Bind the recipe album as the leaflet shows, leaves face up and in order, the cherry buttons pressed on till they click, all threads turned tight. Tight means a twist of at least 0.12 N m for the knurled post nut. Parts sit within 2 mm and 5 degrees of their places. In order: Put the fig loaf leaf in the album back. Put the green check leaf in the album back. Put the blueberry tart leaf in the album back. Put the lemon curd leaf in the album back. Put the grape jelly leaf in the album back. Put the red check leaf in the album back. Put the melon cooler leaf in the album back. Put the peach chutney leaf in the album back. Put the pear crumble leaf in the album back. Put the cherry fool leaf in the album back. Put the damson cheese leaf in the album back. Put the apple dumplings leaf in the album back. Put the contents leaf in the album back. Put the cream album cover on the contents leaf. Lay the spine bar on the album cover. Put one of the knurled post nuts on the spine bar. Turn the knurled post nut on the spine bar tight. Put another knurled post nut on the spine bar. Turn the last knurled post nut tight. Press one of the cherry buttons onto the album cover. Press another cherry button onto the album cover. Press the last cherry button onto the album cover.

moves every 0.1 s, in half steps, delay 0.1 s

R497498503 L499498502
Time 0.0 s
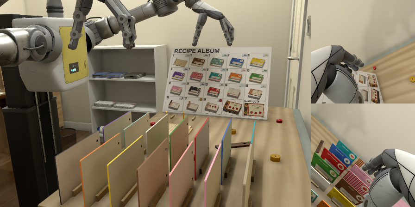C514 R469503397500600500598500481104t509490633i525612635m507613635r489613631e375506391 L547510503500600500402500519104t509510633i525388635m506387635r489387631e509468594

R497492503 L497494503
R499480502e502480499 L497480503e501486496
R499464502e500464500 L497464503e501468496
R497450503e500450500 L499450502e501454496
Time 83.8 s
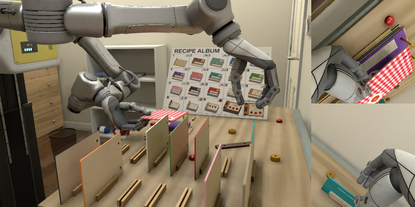C514 R552541404496600502596504472024t515531634i525571636m507571635r488572631e439489405 L488566465593497463495400496000t517458634i524442636m507444634r489447631e461555559

R502544493 Lt499486495
L499496502t499486495
R495498504 L496496501t499486495
R497498503499500498500 Lt499485494i499510496r500501500
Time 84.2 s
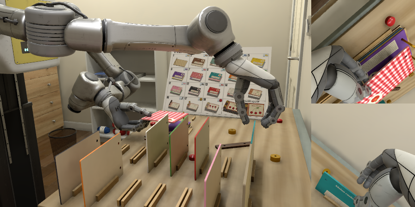C514 R553549402499600500596501472024t515531634i525571636m507571635r488572631e439495406 L488566465593498463496400495000t517458634i524442636m507444634r489447631e461555559

Lt499485494
Lt499485494
Lt499485495i498509497r500503499
L499498502t499485495
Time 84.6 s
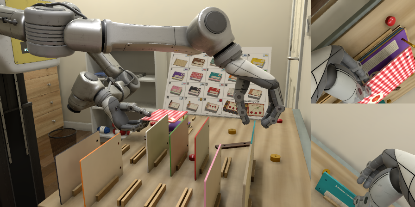C514 R553549402500600500596500472024t515531634i525571636m507571635r488572631e439496406 L488566465593498463496400495000t517458634i526443635m507444634r489447632e461555559

R495496504 L501498504t499485495
Lt499485494i498509496
R495498504 Lt499485494
Lt499485494
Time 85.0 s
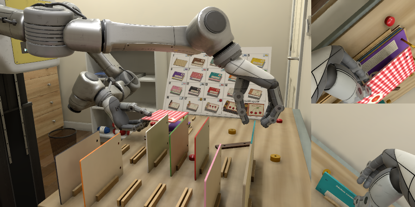C514 R553549402500600500596500472024t515531634i525571636m507571635r488572631e439496406 L489566466593498463496400495000t517458634i525443636m507444634r489447632e461555559

Lt499485494
R497500503 Lt499485495
R497518503 L499498504501500498500t499485495
R498538501500502500500e510514520 L500498508503500495500t499485495
R498546501 L507500523t499485494
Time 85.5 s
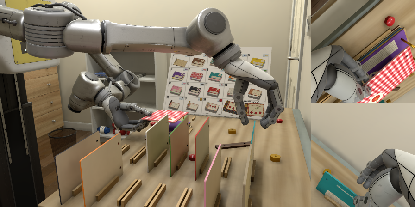C514 R553550402500600500596500472024t515531634i525571636m507571635r488572631e439496406 L489566466593498463496400495000t517458634i525442635m507444634r489447632e461555559

R499536502 L512500534t499485494
R497522503 L511502532t499485494
L505500517t499485494
L500500508t499485495
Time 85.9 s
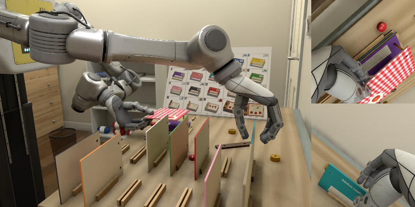C514 R553559402500600500596500471024t515531634i525571636m507571635r488572631e439500408 L491566471593496463494400494000t517458634i525442635m507444634r489447632e462555564

L499500502t499485495
L498502501t499485495
L498504501t499485494
L498504501t499485494
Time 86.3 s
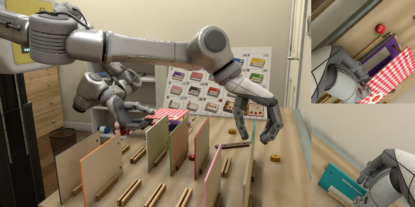C514 R553559402500600500596500471024t515531634i525571636m507571635r488572631e439500408 L491566471593496463494400494000t517458634i525442635m507444634r489447632e462555565

L499504502t499485494
L499506502t498485494
L499506502498500501500t498485494m499503499
L499508502487500506500t498485494
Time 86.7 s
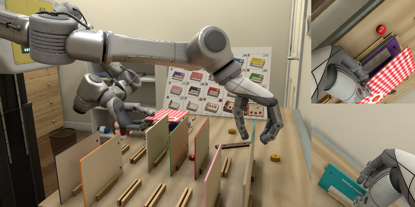C514 R553559402500600500596500471024t515531634i525571636m507571635r488572631e439500408 L491568472593496463494400494000t517458634i525442635m507444634r489447632e462555566

L499508502476500509500t498485495
L499506504479500508500t498485495
L499502504490500503500t498485495i499507498r500505498
Lt499484494i499505498
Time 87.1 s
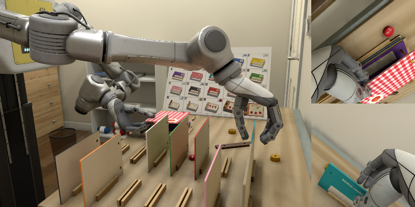C514 R553559402500600500596500471024t515531634i525571636m507571635r488572631e439500408 L491570472593496463498400506000t517459634i525444635m506444635r489446632e460557569

Lt498484494i498507497r500503498
Rt500502500i500498500m500499500r501499500 L498498501t499488496i498506498m500502499r500502499
Rt501505500i500495500m500496500r501496500 Lt499496499i500502500m500501500r500501500
Ri500494500 L498498501501500502500t500501500i501500500m500499500r500499500
